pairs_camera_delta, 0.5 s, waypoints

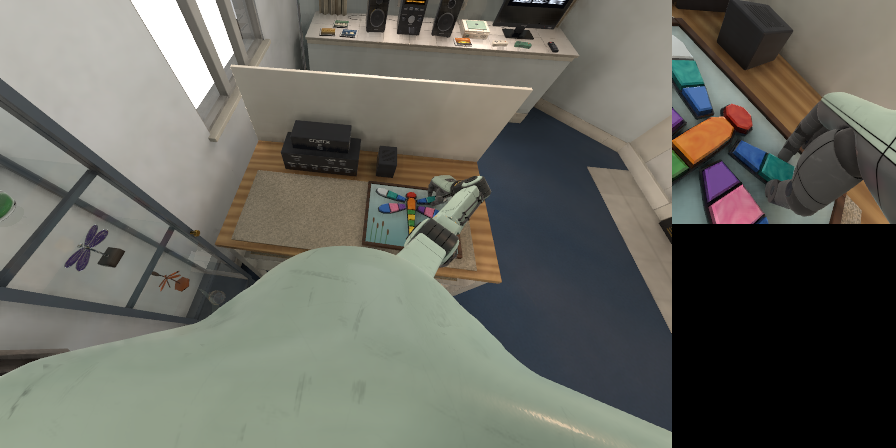R 427 -114 996, 0 47 88, -11 -88 46, 15, tips 19 33 148, 20 78 150, 8 54 76, -13 51 67. Camera 867, 0 -47 -88

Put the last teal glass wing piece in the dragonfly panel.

position x=+0 y=+1 z=+1 rotation rx=-0.1 ry=+0.0 rz=+0.0 grip=+6 thumb thumb_x=+0 thumb_y=-5 thumb_z=+0 index index_x=-1 index_y=+5 index_z=+0 middle middle_x=+0 middle_y=-1 middle_z=+1 ring ring_x=+0 ring_y=-1 ring_z=+1
